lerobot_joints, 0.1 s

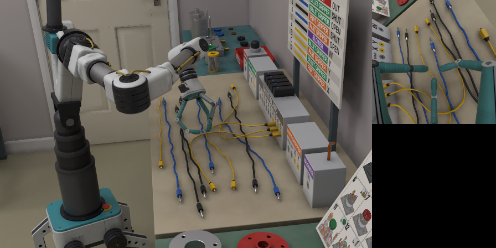R joints 75 86 -65 126 -120 115 104, 375 -518 60, 0 -60 -80, -30 76 -57, 30, tips 0 -22 167, 19 11 168, -19 11 167. Torso joints 251. Base. Camera -250 -1905 877, 33 83 -45, 91 -40 -6
{"j1.pos": 75.0, "j2.pos": 86.5, "j3.pos": -64.7, "j4.pos": 126.0, "j5.pos": -120.3, "j6.pos": 115.1, "j7.pos": 103.8, "grip.pos": 17, "thumb_x.pos": 0.0, "thumb_y.pos": -21.6, "thumb_z.pos": 167.4, "index_x.pos": 18.9, "index_y.pos": 10.6, "index_z.pos": 167.7, "middle_x.pos": -18.6, "middle_y.pos": 10.9, "middle_z.pos": 167.2, "t1.pos": 251.1, "forward.pos": 0.0, "left.pos": 0.0, "turn_left.pos": 0.0}

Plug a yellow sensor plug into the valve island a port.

{"j1.pos": 73.8, "j2.pos": 90.3, "j3.pos": -64.8, "j4.pos": 127.8, "j5.pos": -115.4, "j6.pos": 113.9, "j7.pos": 114.2, "grip.pos": 17, "thumb_x.pos": 0.0, "thumb_y.pos": -21.6, "thumb_z.pos": 167.4, "index_x.pos": 19.0, "index_y.pos": 10.6, "index_z.pos": 167.6, "middle_x.pos": -18.7, "middle_y.pos": 10.9, "middle_z.pos": 167.1, "t1.pos": 251.1, "forward.pos": 0.0, "left.pos": 0.1, "turn_left.pos": 0.0}
